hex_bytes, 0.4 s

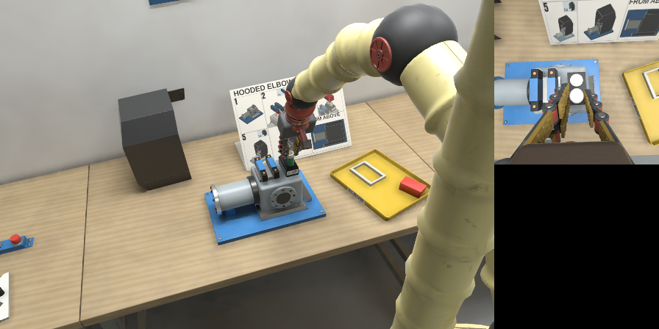R 63 748 941, -10 93 36, 96 0 26, 25. Base. Camera 969, -6 64 77, 100 9 0

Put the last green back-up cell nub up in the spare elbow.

7CC802877800800800E11800800800
